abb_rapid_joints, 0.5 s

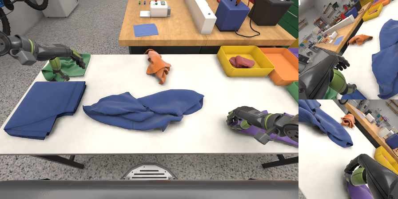R joints 101 107 -125 133 60 -38 16, 313 -356 35, 1 0 -100, 94 33 1, 0, tips 16 43 123, 21 57 125, 5 58 125, -12 53 122, -28 55 109. L joints 77 77 -67 112 91 -58 0, 468 294 198, 8 -6 -100, -82 57 -10, 60, tips 15 -9 124, 21 -84 125, 4 -84 125, -13 -85 122, -27 -86 110. Torso joints 383. Base. Head 0 55. Camera 92 0 541, 57 0 -82, 0 -100 0
T_ROB_R: MoveAbsJ [100.8,107.3,-125.3,133.0,60.0,-37.7,16.0], vmax, fine, tool0;
T_ROB_R: g_MoveTo 0.0;
T_ROB_R: Set_thumb [16.0,42.6,122.7];
T_ROB_R: Set_index [21.0,56.8,124.9];
T_ROB_R: Set_middle [4.6,58.4,125.0];
T_ROB_R: Set_ring [-12.4,52.8,121.6];
T_ROB_R: Set_little [-27.7,55.3,109.2];
T_ROB_L: MoveAbsJ [77.2,77.2,-67.5,112.5,91.3,-57.8,0.0], vmax, fine, tool0;
T_ROB_L: g_MoveTo 59.6;
T_ROB_L: Set_thumb [15.0,-9.3,124.2];
T_ROB_L: Set_index [21.2,-83.9,125.3];
T_ROB_L: Set_middle [3.9,-83.9,125.4];
T_ROB_L: Set_ring [-12.6,-84.7,121.8];
T_ROB_L: Set_little [-27.5,-86.4,109.5];
Set_torso [383.0];
Set_base [0.0,0.0,0.0];
Set_head [0.0,55.0];

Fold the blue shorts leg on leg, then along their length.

T_ROB_R: MoveAbsJ [100.8,105.7,-126.9,132.9,57.5,-37.1,19.0], vmax, fine, tool0;
T_ROB_R: g_MoveTo 0.1;
T_ROB_R: Set_thumb [16.5,47.7,121.4];
T_ROB_R: Set_index [20.7,51.6,123.0];
T_ROB_R: Set_middle [4.6,56.6,124.3];
T_ROB_R: Set_ring [-12.4,53.5,121.6];
T_ROB_L: MoveAbsJ [77.3,77.2,-67.4,112.5,91.4,-57.9,0.0], vmax, fine, tool0;
T_ROB_L: g_MoveTo 60.3;
T_ROB_L: Set_thumb [15.1,-8.7,124.5];
T_ROB_L: Set_index [21.2,-83.7,125.2];
T_ROB_L: Set_middle [3.9,-84.1,125.5];
T_ROB_L: Set_ring [-12.6,-84.8,121.8];
T_ROB_L: Set_little [-27.5,-86.7,109.5];
